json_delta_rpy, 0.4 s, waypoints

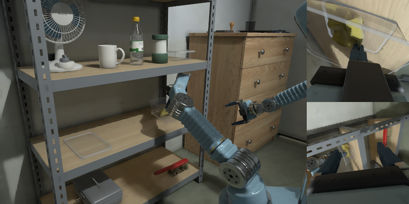R 477 139 524, 62 62 -47, -33 -33 -88, 94. L 585 484 510, 5 39 -92, -80 -53 -27, 3. Camera -692 465 942, 95 8 -29, 8 -100 0

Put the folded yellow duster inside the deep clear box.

{"right": {"position": {"x": 0.0, "y": -0.2, "z": 0.5}}, "left": {"position": {"x": -11.4, "y": -8.5, "z": -9.1}, "rotation": {"roll": -6.2, "pitch": 8.8, "yaw": -0.6}, "grip": 0.00}}
